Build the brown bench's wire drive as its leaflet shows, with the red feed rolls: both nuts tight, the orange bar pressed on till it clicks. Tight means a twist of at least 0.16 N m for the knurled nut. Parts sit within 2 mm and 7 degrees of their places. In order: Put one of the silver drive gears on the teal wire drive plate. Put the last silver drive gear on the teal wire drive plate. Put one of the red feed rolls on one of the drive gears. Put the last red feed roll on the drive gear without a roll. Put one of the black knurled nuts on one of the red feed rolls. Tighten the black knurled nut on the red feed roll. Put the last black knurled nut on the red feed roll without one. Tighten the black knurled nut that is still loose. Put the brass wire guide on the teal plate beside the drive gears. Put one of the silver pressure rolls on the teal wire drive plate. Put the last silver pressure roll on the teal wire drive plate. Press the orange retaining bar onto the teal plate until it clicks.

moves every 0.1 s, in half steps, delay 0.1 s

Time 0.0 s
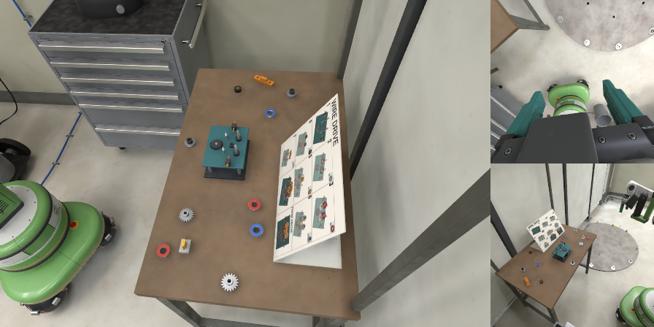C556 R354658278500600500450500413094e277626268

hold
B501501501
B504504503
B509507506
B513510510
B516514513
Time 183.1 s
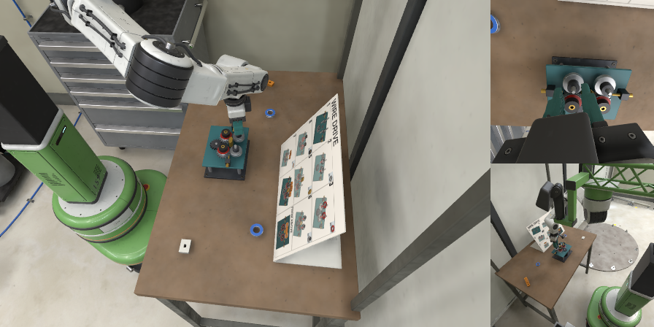C556 R483700421501600500512500401029e458593361

R523486584500516500500
R526510596500520500500
R526522596500522500500
R526528596500522500500
R526528596500524500500
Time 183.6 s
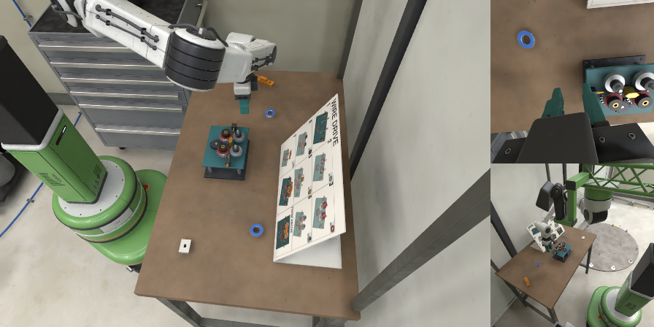C556 R490700444500600500496500400032e471596374

R526530596501526498500e546554579
R526530596501526498500
R524530596502526501500
R524528596502526501500
R524528596501524498500
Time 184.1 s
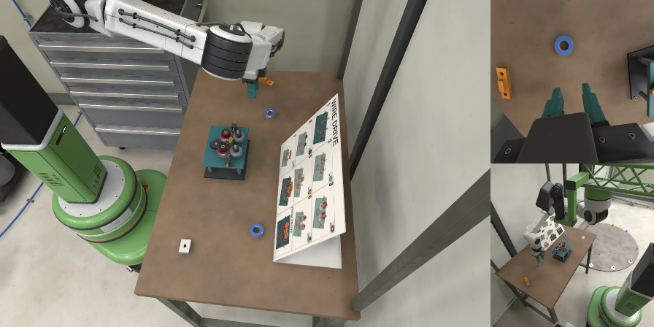C556 R497708470500600500472500404032e484609396

R526528596501524498500
R526530596501524498500
R525528594501522498500
R525528589500520500500
R523526582500518500500
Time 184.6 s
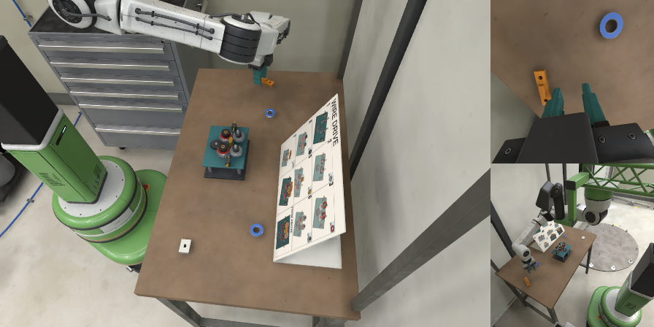C556 R504716495500600500452500412032e489619421

R520520570501514498500
R515514553503508499500
R511510537503506499500
R508508524
hold
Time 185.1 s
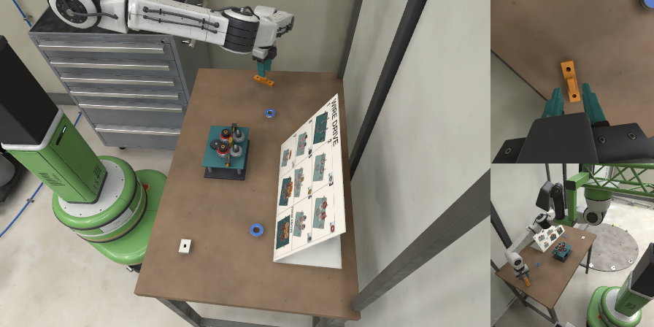C556 R508721510500600500443500418032e489625438

hold
hold
R496512499
R493526497500498500500
R493536497
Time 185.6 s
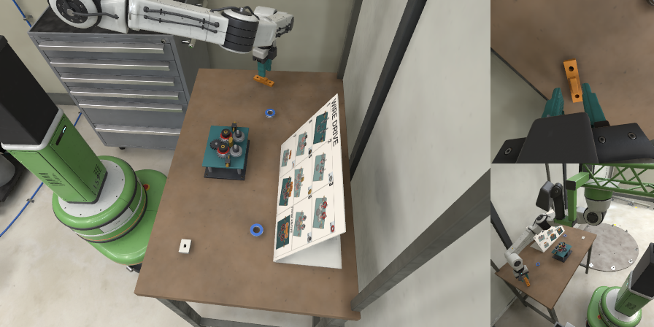C556 R508723511500600500444500417032e488626440

R496536499
R499528497
R501520498
R500510500
hold
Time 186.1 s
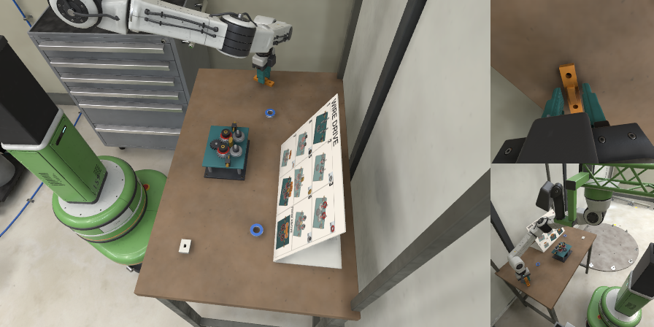C556 R507731510500600500444500417032e486631441

hold
R500498500500500500468
hold
hold
R500500500
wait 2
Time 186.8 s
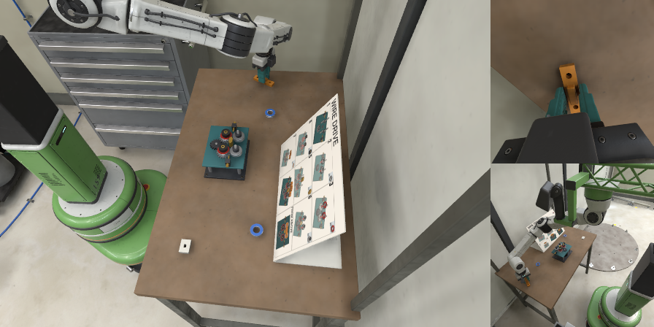C556 R507731510500600500444500417019e486631442

hold
hold
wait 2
R500484500
R499466497
R498444488500504500500
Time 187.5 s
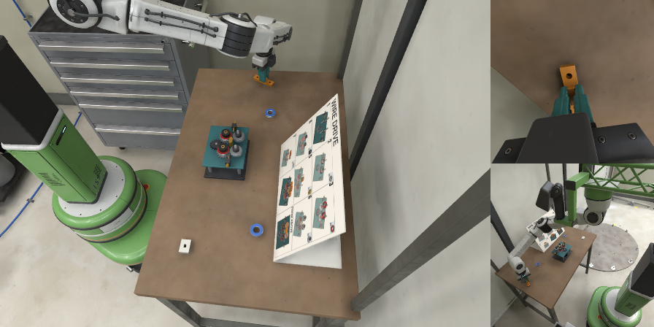C556 R507730511500600500444500417011e486631441

R493432474500510500500
R485436445500518500500e514462428
R479450418500524500500e505470405
R476460404500530500500
R473464399499534502500
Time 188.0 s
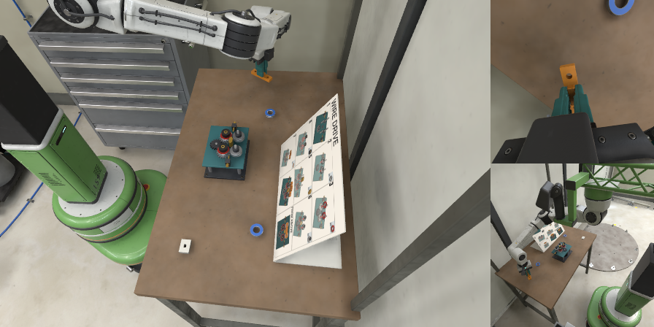C556 R505715499501600501435501424011e490621426

R473466399499536502500
R473466399499538502500
R473466399497538501500
R475466400499540502500
R475468400500540500500
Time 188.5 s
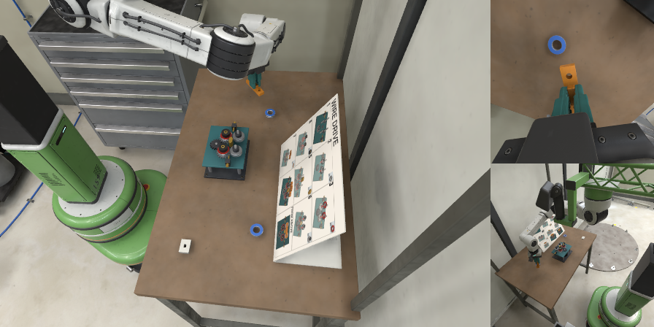C556 R497705473501600500414501450011e485613398

R473468399500540500500
R473470399499538502500e440478407
R474474397499538502500
R474480397500536500500
R474488397500532500500
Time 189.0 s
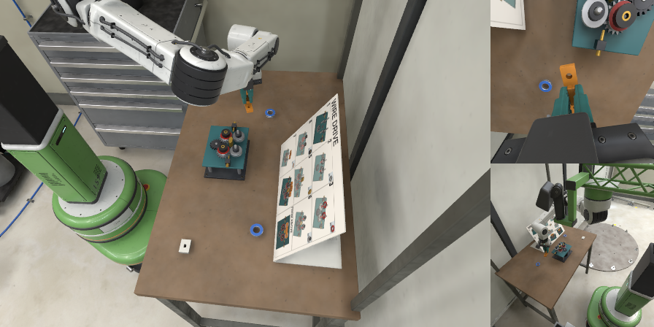C556 R490697446501600500401501484011e469606373

R473494399499528502500
R476498404499526502500
R477502416500520500500
R483504433500512500500
R488508454
